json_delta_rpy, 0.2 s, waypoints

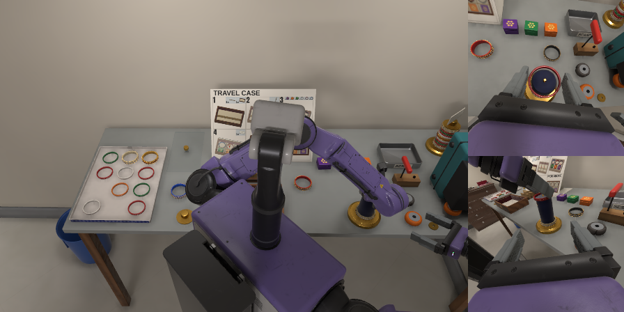R 583 -179 877, -8 98 -21, 100 8 0, 94. L 568 -1 904, 58 45 -68, 62 -79 0, 68. Base. Camera -271 -296 1858, 44 55 -71, 76 -65 -2

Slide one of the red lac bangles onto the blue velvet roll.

{"right": {"position": {"x": -0.1, "y": 0.1, "z": 0.0}}, "left": {"position": {"x": 0.3, "y": -1.6, "z": -9.2}, "grip": 0.70}, "base": {"forward": 0.1, "left": 0.0, "turn_left": 0.0}}
